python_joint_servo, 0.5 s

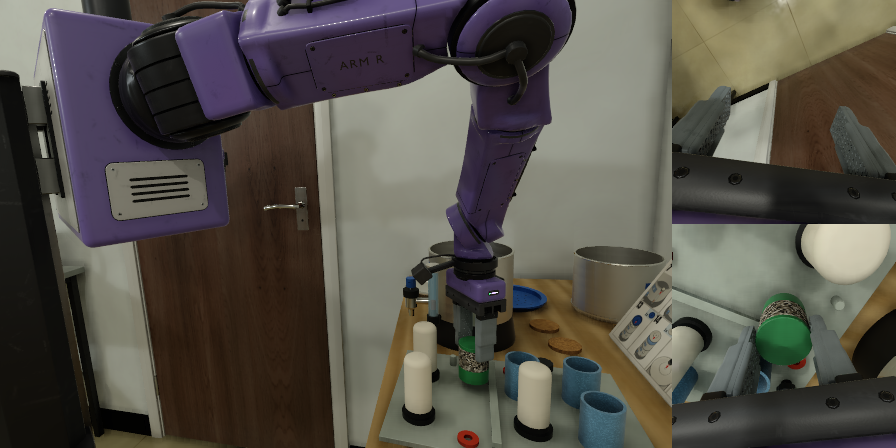R joints 106 54 36 102 77 56 -128, 459 -325 77, 0 0 -100, 42 91 0, 47. L joints 149 111 46 136 -35 -146 90, 326 385 312, 0 0 -100, 0 100 0, 94. Torso joints 845. Base. Camera -81 -647 398, 62 77 -17, 77 -64 -6
right.servo_j([1.855, 0.944, 0.622, 1.777, 1.347, 0.977, -2.235])
right.gripper.move(0.047)
left.servo_j([2.597, 1.930, 0.805, 2.365, -0.609, -2.542, 1.572])
left.gripper.move(0.094)
torso.move(0.845)
base.move(0.000, 0.000, 0.000)

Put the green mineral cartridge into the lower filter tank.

right.servo_j([2.233, 0.975, 0.630, 2.069, 1.373, 1.276, -2.389])
right.gripper.move(0.043)
left.servo_j([2.598, 1.931, 0.804, 2.364, -0.611, -2.542, 1.570])
